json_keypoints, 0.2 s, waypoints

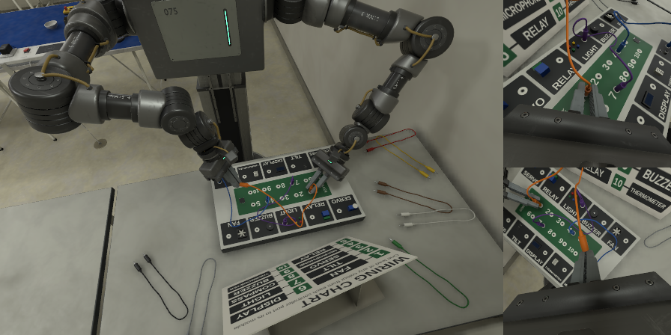R 457 62 180, 20 37 -91, 88 -48 0, 2. L 432 305 66, 46 -61 -64, -80 -60 -1, 11. Base. Camera 862 130 831, -57 -2 -82, 5 100 -6
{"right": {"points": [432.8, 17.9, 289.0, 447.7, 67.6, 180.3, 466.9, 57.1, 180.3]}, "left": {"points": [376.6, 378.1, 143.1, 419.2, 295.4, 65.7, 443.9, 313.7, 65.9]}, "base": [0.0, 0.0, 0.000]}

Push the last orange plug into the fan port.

{"right": {"points": [433.9, 17.7, 288.9, 449.5, 66.9, 180.1, 467.0, 57.3, 180.1]}, "left": {"points": [377.9, 378.4, 137.3, 423.7, 299.7, 58.4, 439.7, 311.6, 58.4]}, "base": [-0.1, 0.0, 0.000]}
